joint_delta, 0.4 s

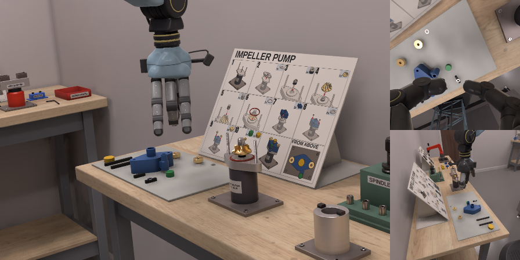R joints 72 70 68 114 100 -63 -37, 605 -237 993, 0 -1 -100, -30 -95 0, 26, tips 0 -26 158, 30 125 157, 0 24 160, -30 125 157. Torso joints 679. Base. Camera 226 -1652 1334, 28 93 -24, 95 -31 -8

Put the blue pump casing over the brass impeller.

R482504504549478502407501t500499500i500500500m500500500r500500500 B500500500
